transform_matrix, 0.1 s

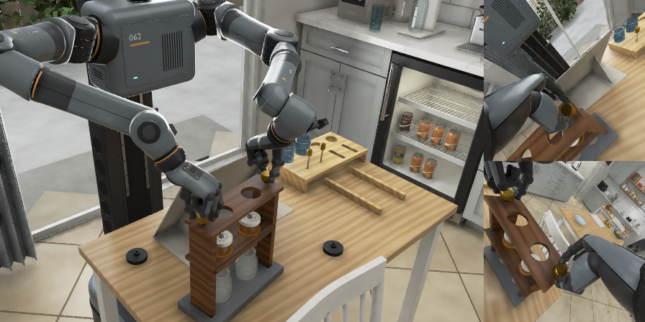R 593 -201 309, -1 -1 -100, 85 53 -1, 13, tips 17 25 123, 25 65 125, 6 45 64, -14 43 56. L 554 24 310, 3 -1 -100, 100 -5 3, 14, tips 15 -24 123, 25 -64 125, 6 -45 64, -14 -43 57. Base. Camera 1259 -703 937, -64 58 -51, 66 75 3
right matrix: -0.529 0.849 -0.005 0.593 0.849 0.529 -0.007 -0.201 -0.003 -0.008 -1.000 0.309; gripper: 0.013; thumb: 0.017 0.025 0.123; index: 0.025 0.065 0.125; middle: 0.006 0.045 0.064; ring: -0.014 0.043 0.056
left matrix: 0.055 0.998 0.028 0.554 0.998 -0.054 -0.012 0.024 -0.010 0.029 -1.000 0.310; gripper: 0.014; thumb: 0.015 -0.024 0.123; index: 0.025 -0.064 0.125; middle: 0.006 -0.045 0.064; ring: -0.014 -0.043 0.057
base: 0.000 0.000 0.000

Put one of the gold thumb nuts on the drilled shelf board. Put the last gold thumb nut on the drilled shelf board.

right matrix: -0.529 0.849 -0.006 0.593 0.849 0.529 -0.008 -0.201 -0.004 -0.010 -1.000 0.309; gripper: 0.000; thumb: 0.020 0.041 0.120; index: 0.024 0.051 0.120; middle: 0.006 0.045 0.063
left matrix: 0.261 0.965 0.037 0.554 0.965 -0.261 -0.002 0.026 0.008 0.037 -0.999 0.310; gripper: 0.000; thumb: 0.016 -0.032 0.122; index: 0.024 -0.056 0.122
